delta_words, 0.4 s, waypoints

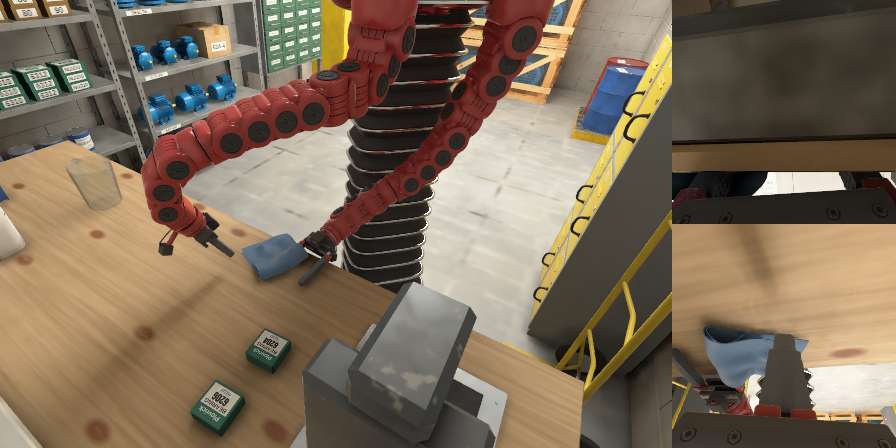R -269 640 690, 36 88 31, -65 -1 76, 0. L -101 676 649, -61 17 -77, 78 0 -62, 70. Camera 1583, 1 62 79, 100 -2 0

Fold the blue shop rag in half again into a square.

R right 53 up 16 near 30 ccw 4 open 3 L left 1 up 1 tipaway 0 close 1
